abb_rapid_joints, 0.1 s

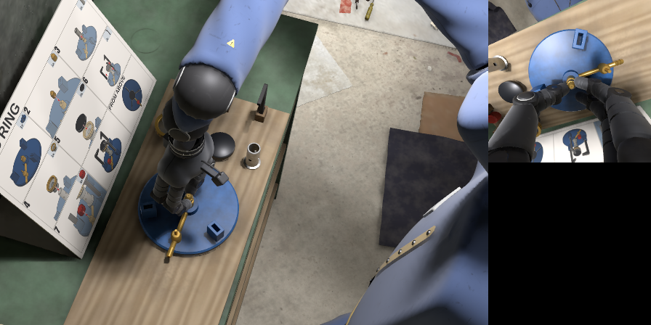R joints 116 8 -104 119 -68 17 114, 543 134 73, 0 0 -100, 4 100 0, 8, tips 0 -12 176, 15 17 176, -15 22 178. Torso joints 580. Camera 103 640 1428, 26 -40 -88, -78 -62 6
MoveAbsJ [115.6,7.6,-104.4,119.2,-68.1,16.6,114.0], vmax, fine, tool0;
g_MoveTo 8.4;
Set_thumb [0.0,-11.6,176.1];
Set_index [15.2,16.9,176.3];
Set_middle [-15.2,21.7,177.9];
Set_torso [580.3];

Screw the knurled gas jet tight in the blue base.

MoveAbsJ [115.4,7.7,-104.2,119.2,-68.3,16.5,116.3], vmax, fine, tool0;
g_MoveTo 0.0;
Set_thumb [0.0,3.7,169.3];
Set_index [15.2,-1.8,168.2];
Set_middle [-15.2,21.5,177.5];
